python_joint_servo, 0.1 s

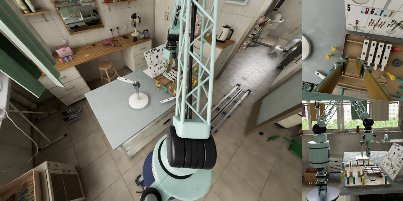R joints 42 44 99 2 38 -46, 628 -522 997, 0 3 -100, 5 -100 -3, 33. Torso joints 221. Base. Camera 39 163 1643, 48 -38 -79, -62 -78 0
arm.servo_j([0.727, 0.768, 1.734, 0.035, 0.660, -0.806])
arm.gripper.move(0.033)
torso.move(0.221)
base.move(0.000, 0.000, 0.000)

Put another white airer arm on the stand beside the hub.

arm.servo_j([0.767, 0.823, 1.681, 0.008, 0.639, -0.782])
